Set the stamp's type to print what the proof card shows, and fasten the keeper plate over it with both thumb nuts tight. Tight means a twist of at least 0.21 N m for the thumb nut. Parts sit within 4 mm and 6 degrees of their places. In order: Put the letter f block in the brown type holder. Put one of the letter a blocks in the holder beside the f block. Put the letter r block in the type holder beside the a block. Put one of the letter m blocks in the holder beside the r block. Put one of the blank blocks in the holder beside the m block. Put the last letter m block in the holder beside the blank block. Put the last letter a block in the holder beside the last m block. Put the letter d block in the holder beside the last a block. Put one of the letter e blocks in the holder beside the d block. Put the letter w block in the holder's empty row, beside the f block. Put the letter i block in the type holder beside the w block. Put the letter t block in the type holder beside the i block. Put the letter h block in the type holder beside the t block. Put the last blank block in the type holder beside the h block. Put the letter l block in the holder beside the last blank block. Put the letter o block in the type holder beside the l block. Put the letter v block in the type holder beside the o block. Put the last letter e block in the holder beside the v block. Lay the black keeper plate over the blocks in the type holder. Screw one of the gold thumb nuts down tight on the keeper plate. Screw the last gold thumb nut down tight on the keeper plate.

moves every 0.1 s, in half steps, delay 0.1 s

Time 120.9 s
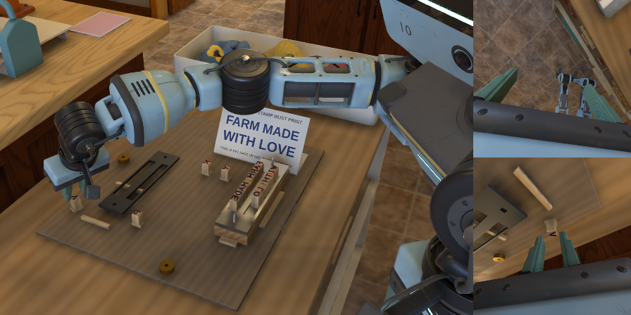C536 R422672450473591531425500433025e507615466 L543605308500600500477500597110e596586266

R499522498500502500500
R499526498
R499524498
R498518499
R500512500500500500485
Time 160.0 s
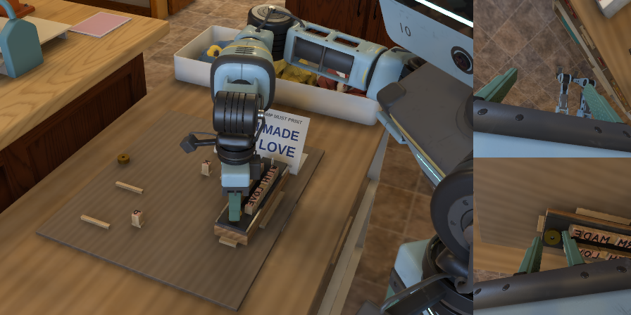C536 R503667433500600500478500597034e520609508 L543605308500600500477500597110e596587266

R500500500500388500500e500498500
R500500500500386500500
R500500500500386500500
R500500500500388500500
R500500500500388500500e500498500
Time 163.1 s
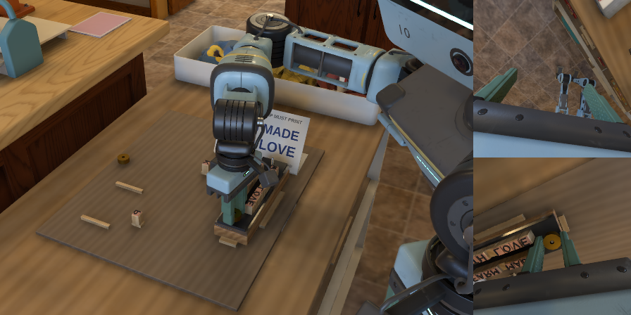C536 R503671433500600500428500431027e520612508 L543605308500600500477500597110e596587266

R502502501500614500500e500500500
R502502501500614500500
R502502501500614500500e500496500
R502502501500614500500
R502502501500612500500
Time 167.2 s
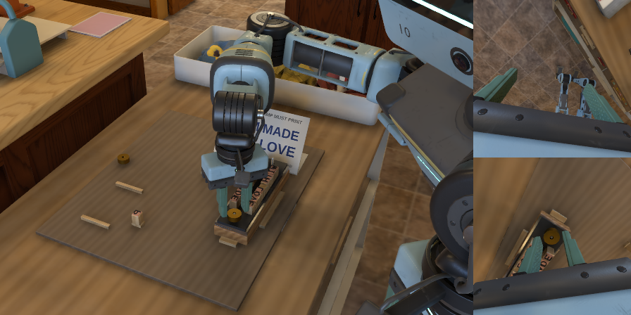C536 R503667433500600500416500445034e520612508 L543605308500600500477500597110e596587266

R501500502500388500500
R499500502500388500500e501498502
R500504500500386500500
R500508500500386500500
R500514500500388500500e499506498
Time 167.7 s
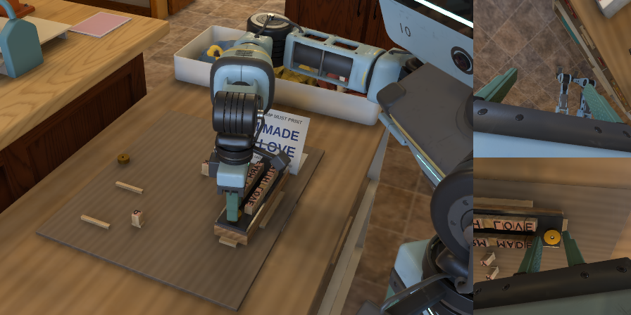C536 R503668433500600500507500400034e520613508 L543605308500600500477500597110e596587266

R498518499500390500500e499504498
R498516499500416500500
R500510500500448500482
R500504500500474500500
hold
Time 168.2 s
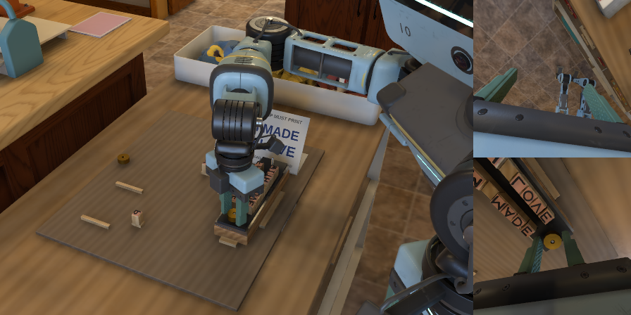C536 R503671433500600500567500426028e520614508 L543605308500600500477500597110e596587266

R500500500
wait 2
R500500500502538501500
R500500500502578501500
R500500500500600500500e500496500
R501500502500608500500
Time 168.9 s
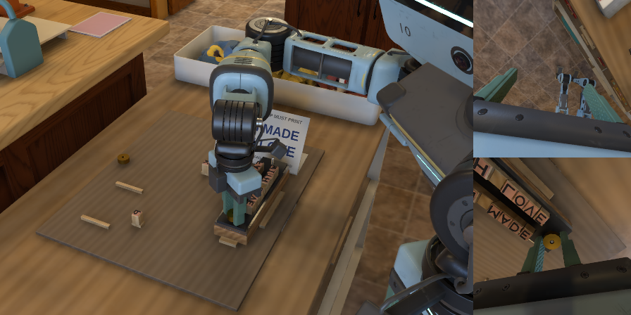C536 R503671433500600500544500410027e519615508 L543605308500600500477500597110e596587266

R501500502500614500500
R502500501500614500500e501498502
R502500501500614500500
R502500501500614500500
R502500501500614500500e501498502
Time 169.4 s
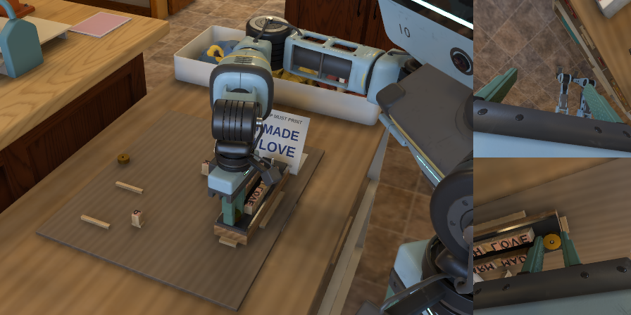C536 R503671433500600500435500424027e520615508 L543605308500600500477500597110e596587266

R502500501500614500500
R502500501500614500500
R502500501500614500500e501498502
R502500501500612500500
R502500501500614500500
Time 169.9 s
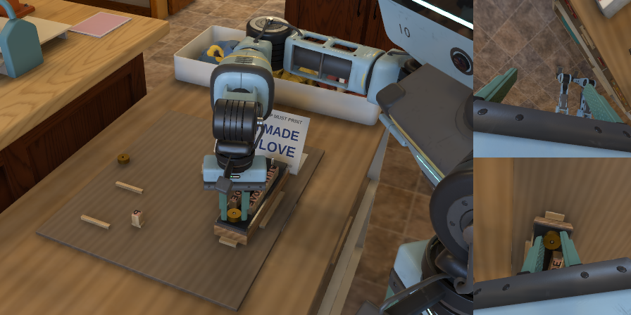C536 R503671433500600500400500510027e520614509 L543605308500600500477500597110e596587266

R502500501500614500500e500498500
R502500501500614500500
R500500500500612500500
R500500500500612500500e500496500
R500500500500614500500
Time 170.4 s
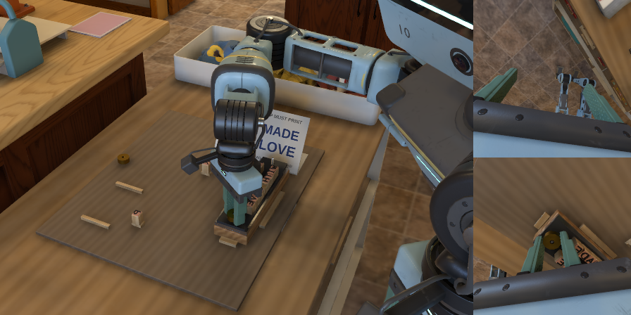C536 R503671433500600500460500592027e520614509 L543605308500600500477500597110e596587266

R500500500500614500500
R500500500500614500500e499498498
R500500500500614500500
R500500500500614500500
R500500500500610500500e500496500
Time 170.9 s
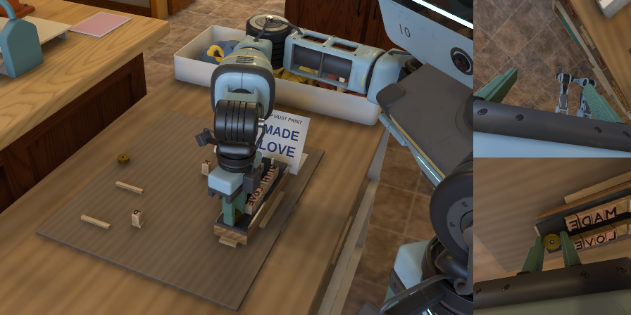C536 R503671433500600500570500572027e520614508 L543605308500600500477500597110e596587266

R500500500500588500500
R500500500500560500515
R500500500500532500507
hold
hold
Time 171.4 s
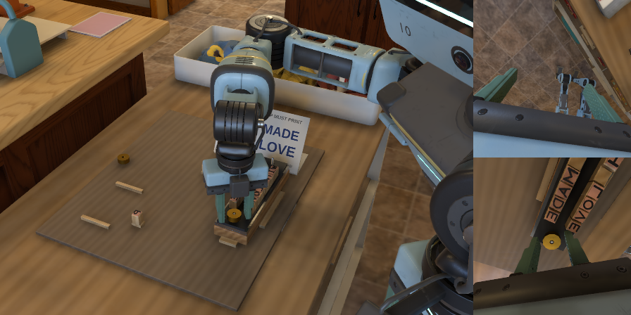C536 R503671433500600501598500520036e519613508 L543605308500600500477500597110e596587266

hold
hold
R500484500500480500500
R499470502500456500500
R500476500498426499500
R500492500500400500500e501492502
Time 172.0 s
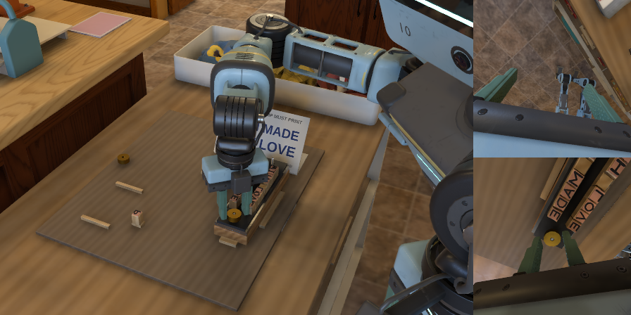C536 R503667433500600500591500542034e520612508 L543605308500600500477500597110e596587266

R500500500500390500500
R500500500500388500500
R500500500500388500500
R500500500500388500500e500498500
R500500500500386500500
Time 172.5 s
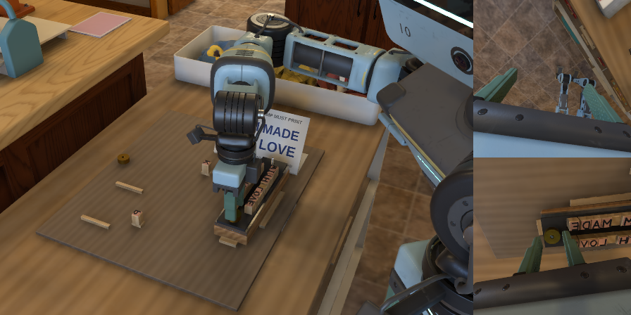C536 R503667433500600500510500599034e520612508 L543605308500600500477500597110e596587266

R500500500500386500500
R500500500500388500500
R498500499500386500500e499500498
R500500500500388500500
R500500500500388500500
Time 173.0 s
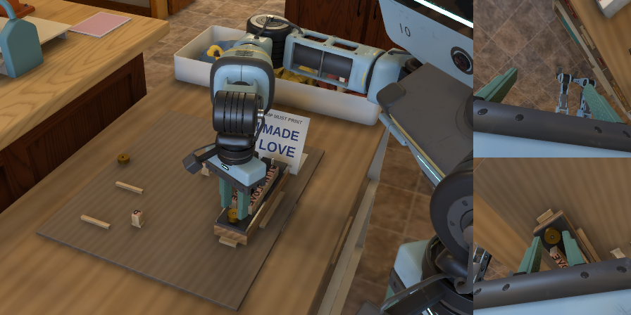C536 R503667433500600500424500565034e520613508 L543605308500600500477500597110e596587266

R499500502500386500500e501500502
R499500502500388500500
R500500500500388500500
R500502500500386500500e500502500
R500500500500386500500
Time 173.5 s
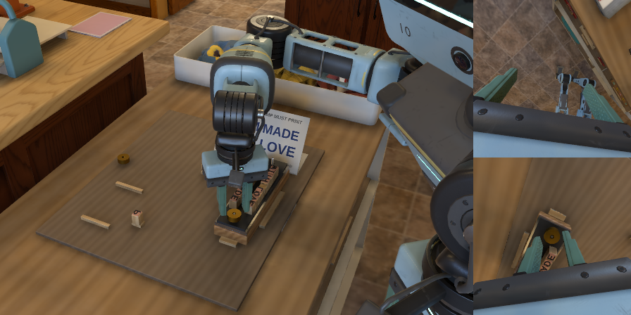C536 R503667433500600500406500465034e520614508 L543605308500600500477500597110e596587266

R500498500500388500500
R500500500500388500500e500500500
R499506502501388498500
R499510502501386498500
R498518499500384500500e499508498
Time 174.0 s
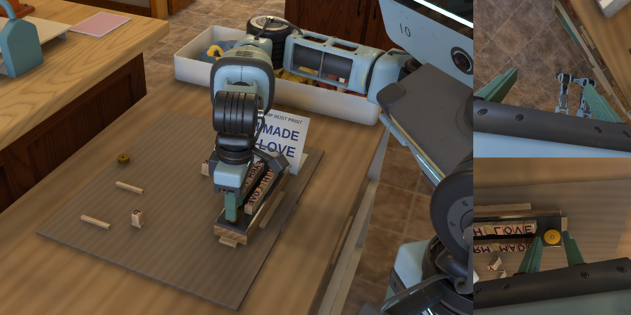C536 R503667433500600500485500401034e520614508 L543605308500600500477500597110e596587266

R500522500500388500500e500506500
R500516500500416500500e500506500
R500510500500450500482e500504500
R500504500500476500500
hold
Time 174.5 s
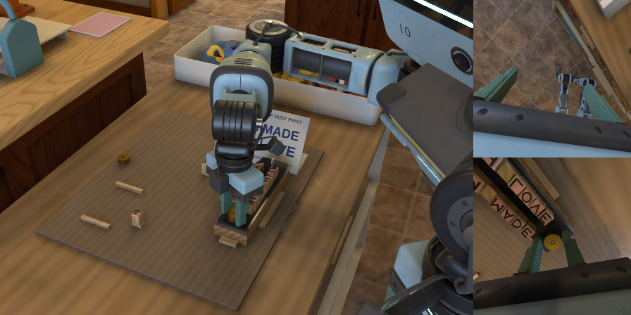C536 R503671433500600500566500425027e520616508 L543605308500600500477500597110e596587266

hold
hold
hold
R500500500500540500500
R500500500500582500500
R500500500500604500500
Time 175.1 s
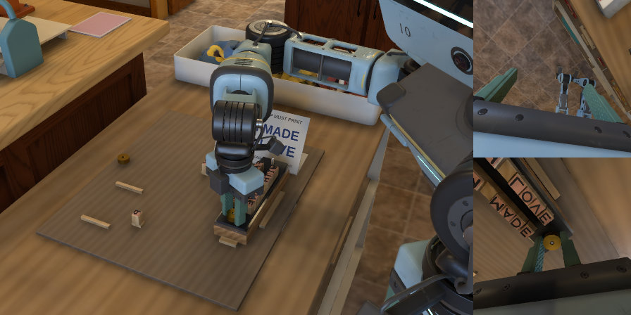C536 R503671433500600500550500413027e520617508 L543605308500600500477500597110e596587266

R500500500500612500500e500496500
R500500500500618500500
R500498500500618500500
R500498500500618500500e500498500
R500498500500618500500
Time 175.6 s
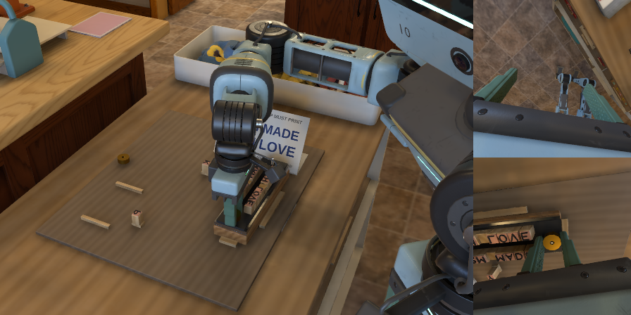C536 R503671433500600500448500414027e520616508 L543605308500600500477500597110e596587266

R500498500500618500500
R500498500500618500500e501496502
R500498500500618500500
R500498500500614500500
R500498500500616500500e500496500
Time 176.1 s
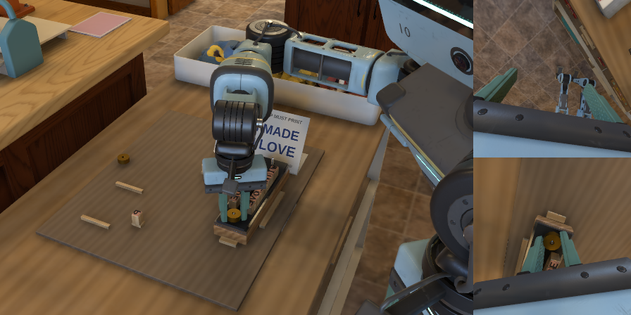C536 R503672433500600500400500497027e520616509 L543605308500600500477500597110e596587266

R499498502500618500500
R500498500500614500500
R500498500500614500500
R500498500500614500500e499496498
R500498500500612500500
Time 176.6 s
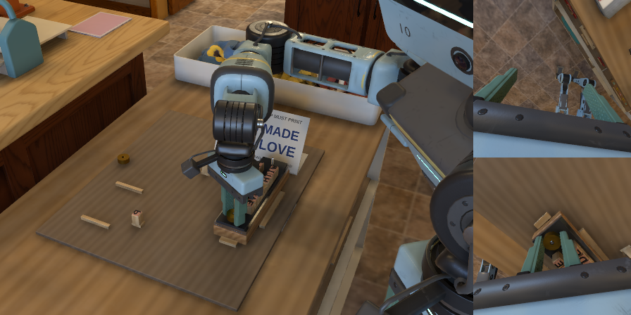C536 R503672433500600500460500592027e520616509 L543605308500600500477500597110e596587266

R500498500500600500500
R500498500500582500500
R500498500500560500500
R500498500500538500500e500494500
R500498500500526500500
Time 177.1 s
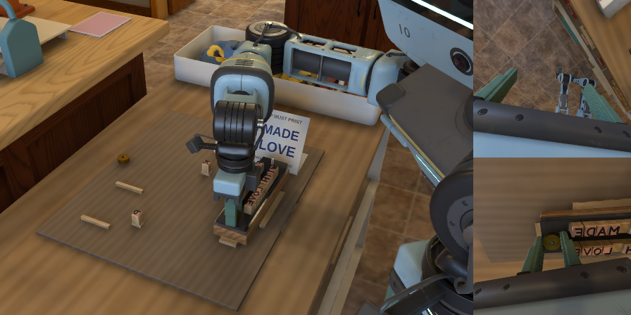C536 R502672433500600500534500594027e520616508 L543605308500600500477500597110e596587266

R500500500500524500500
R502500501500522500500
R502500501500522500500
R502500501500524500500
R500500500500524500500
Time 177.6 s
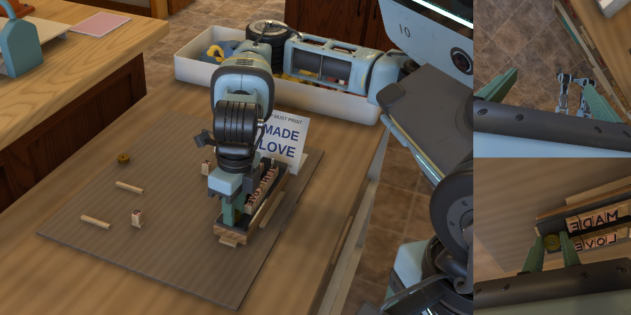C536 R502672433499600500552500585027e520616508 L543605308500600500477500597110e596587266

R500500500500524500500
R500498500500524500500
R500498500500518500500
R500498500500512500500
R500498500500510500500
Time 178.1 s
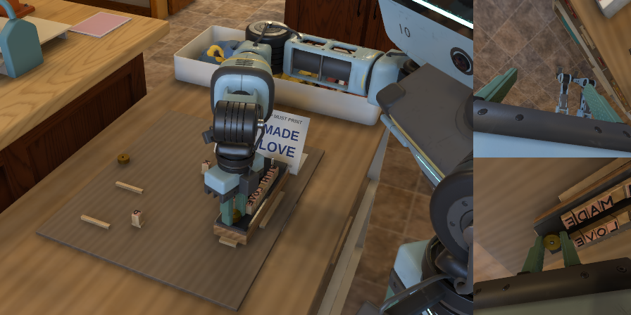C536 R503672433499600500568500573027e520617508 L543605308500600500477500597110e596587266

R500498500500510500500
R500498500500510500500
R500498500500508500500
R500498500500508500500
R500498500500510500500
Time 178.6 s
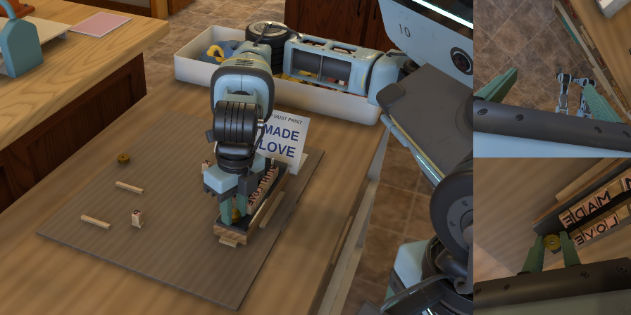C536 R503671433500600500573500568026e520617508 L543605308500600500477500597110e596587266

R500498500500510500500
R500500500500510500500e500492500
R500500500500500500500
hold
hold
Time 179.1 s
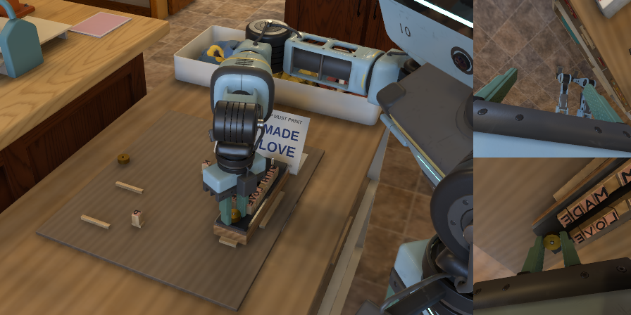C536 R503671433500600500577500564027e520616508 L543605308500600500477500597110e596587266

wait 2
R500500500500500500500
R500500500500506500500
R500500500500512500500
R500500500500514500500
R500500500500514500500
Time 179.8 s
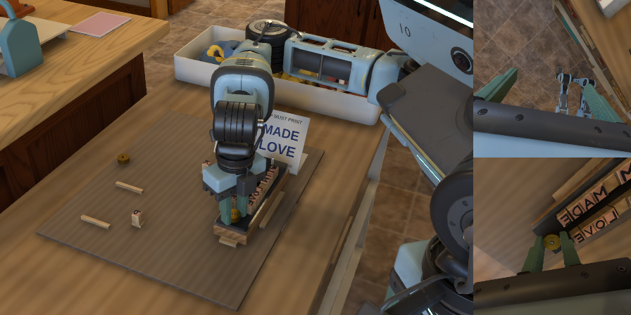C536 R503671433500600500580500560027e520616508 L543605308500600500477500597110e596587266

R500500500500510500500
hold
hold
R500500500500502500514
R500500500500502500507
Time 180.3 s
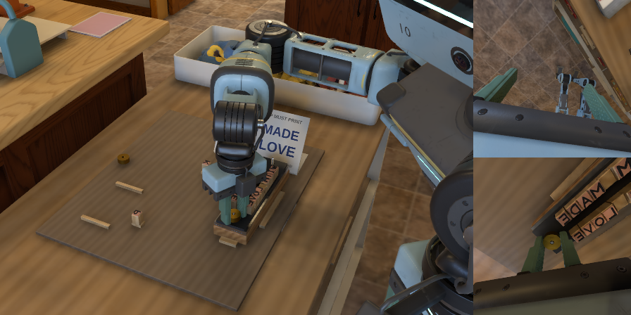C536 R503671433500600500582500557035e520616508 L543605308500600500477500597110e596587266

hold
hold
R500492500
R500480500
R498466501
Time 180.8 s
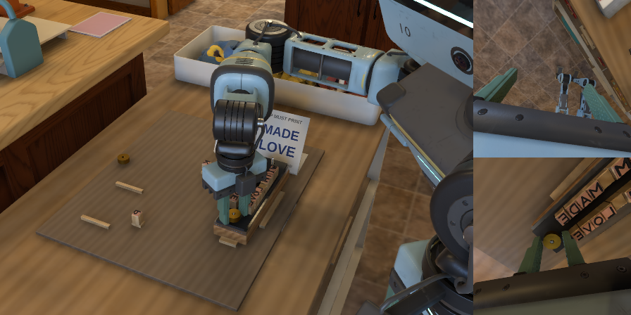C536 R503670433500600500582500557034e520615508 L543605308500600500477500597110e596587266

R495458503
R481464515500492500500
R458482535500478500500
R434496560500464500506
R413502581500454500500
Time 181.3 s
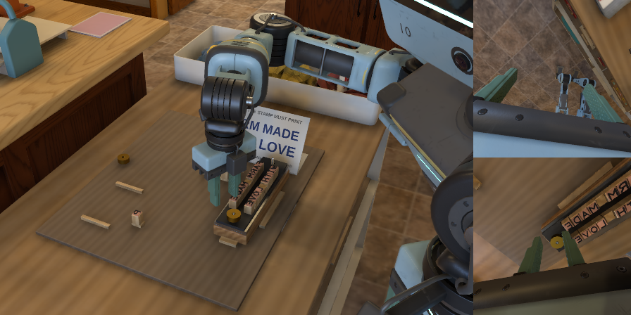C536 R494663441500600500573500569039e522613512 L543605308500600500477500597110e596587266

R402500590500448500500
R400498591500446500500
R399498593502446501500
R400500591502446501500
R397504592499446502500
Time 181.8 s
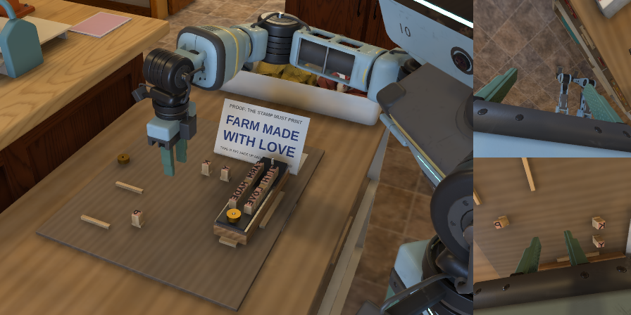C536 R467662466501600500531500595040e525615516 L543605308500600500477500597110e596587266

R397508592499446502500e480494475
R404520584501450502500
R417540569501456502500
R428556560501462502500
R445552546501470502500
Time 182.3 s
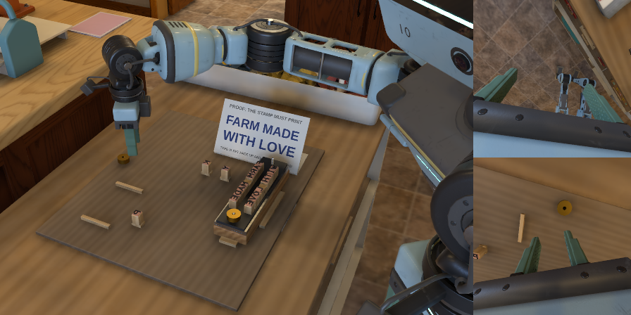C536 R443670487501600499488501599040e518617506 L543605308500600500477500597110e596587266

R462538528501480502500
R480520513
hold
R498502499
hold
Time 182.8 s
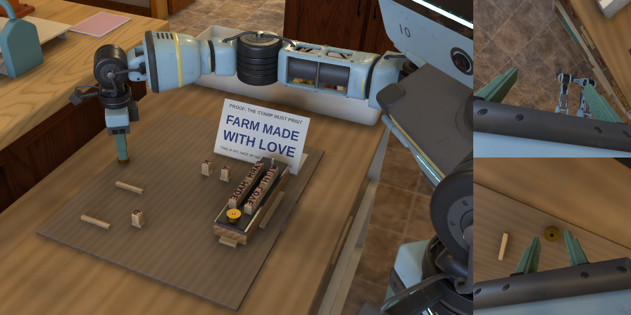C536 R438676491500600500479500598040e515619500 L543605308500600500477500597110e596587266

hold
hold
hold
R499500498
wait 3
R499506502
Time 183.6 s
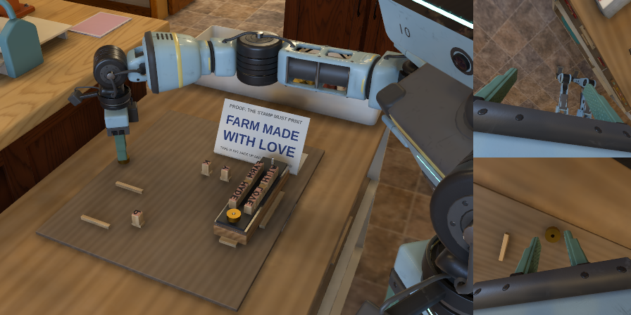C536 R438676491500600500479500598040e515619500 L543605308500600500477500597110e596587266

R499514502
R500522500501502498500
R500524500
R502518501500500500500
R502510501500500500476
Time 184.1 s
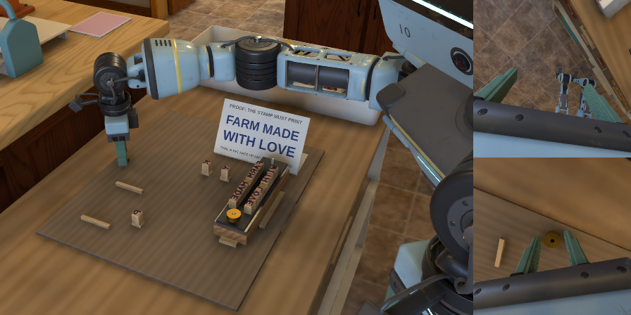C536 R438680491500600500480500598040e515621499 L543605308500600500477500597110e596587266

hold
hold
hold
R500498500500498500500
R508484500500488500500
R520464497500476500500
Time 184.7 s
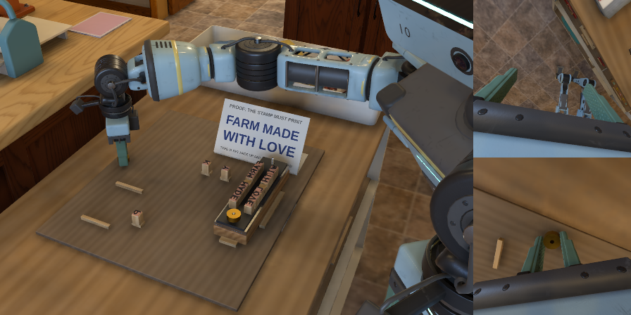C536 R438681491500600500480500598026e515621499 L543605308500600500477500597110e596587266

R540434493500450500500
R560412489498426499500
R575412487498408499500
R583430487499396498500
R589458489501390498500
